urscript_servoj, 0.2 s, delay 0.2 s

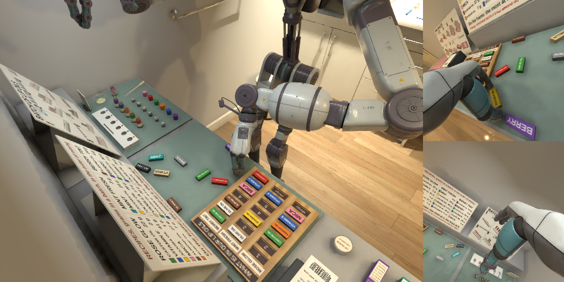R joints 90 32 -43 107 53 -113 50, 697 -121 547, 0 0 -100, 100 0 0, 119, tips 21 -13 152, 30 130 154, 6 130 155. L joints 60 50 -83 125 19 -97 110, 523 191 33, 0 0 -100, -82 -58 0, 43, tips 21 -15 153, 21 -101 155, 9 -54 93. Torso joints 545. Camera 1001 578 782, -47 -52 -71, -71 70 -4
servoj([1.5703, 0.5530, -0.7485, 1.8639, 0.9239, -1.9664, 0.8728]) # right
rq_move(0) # right
set_thumb([0.021, -0.013, 0.152]) # right
set_index([0.030, 0.130, 0.154]) # right
set_middle([0.006, 0.130, 0.155]) # right
servoj([1.0525, 0.8784, -1.4489, 2.1852, 0.3270, -1.6989, 1.9136]) # left
rq_move(164) # left
set_thumb([0.021, -0.015, 0.153]) # left
set_index([0.021, -0.101, 0.155]) # left
set_middle([0.009, -0.054, 0.093]) # left
set_torso([0.545])

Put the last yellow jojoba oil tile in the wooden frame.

servoj([1.0488, 0.8773, -1.4503, 2.1821, 0.3214, -1.6949, 1.9155]) # left
rq_move(215) # left
set_thumb([0.021, -0.027, 0.152]) # left
set_index([0.022, -0.088, 0.154]) # left
set_middle([0.009, -0.054, 0.090]) # left
